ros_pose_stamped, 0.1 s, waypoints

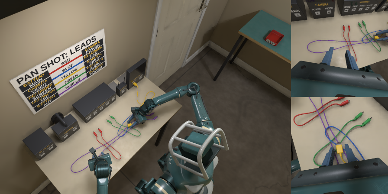R 483 -11 33, 20 60 -78, 95 -31 0, 34. L 433 303 160, 56 -27 -79, -44 -90 0, 38. Base. Camera 89 465 1316, 30 -46 -83, -74 -67 10
right_pose: {position: {x: 0.4827, y: -0.0108, z: 0.0329}, orientation: {x: -0.764, y: -0.552, z: -0.271, w: 0.195}}
right_gripper: {position: 0.0340}
left_pose: {position: {x: 0.4334, y: 0.3026, z: 0.1602}, orientation: {x: 0.921, y: -0.211, z: 0.319, w: 0.073}}
left_gripper: {position: 0.0384}
base: {forward: 0.0000, left: 0.0000, turn_left: 0.000}

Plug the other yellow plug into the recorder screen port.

right_pose: {position: {x: 0.4824, y: -0.0105, z: 0.0266}, orientation: {x: -0.764, y: -0.552, z: -0.271, w: 0.195}}
left_pose: {position: {x: 0.4332, y: 0.3024, z: 0.1600}, orientation: {x: 0.923, y: -0.210, z: 0.315, w: 0.076}}
base: {forward: 0.0002, left: 0.0003, turn_left: 0.000}
